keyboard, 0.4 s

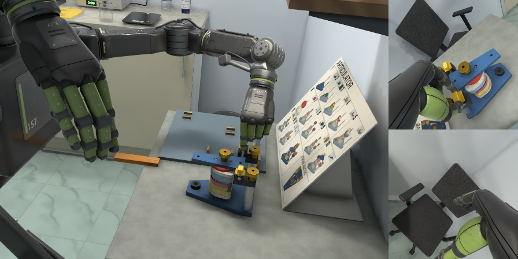R -128 266 457, 0 100 0, 73 0 -68, 96, tips 15 -12 123, 21 106 124, 4 106 125, -13 107 122, -28 104 102. L 158 512 849, -3 100 -1, 22 1 98, 6, tips 15 -32 124, 15 -61 125, 7 -45 63, -10 -42 56, -22 -41 51. Base. Camera 645, 3 49 87, 100 -7 0

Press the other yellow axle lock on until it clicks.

L> f7 x6
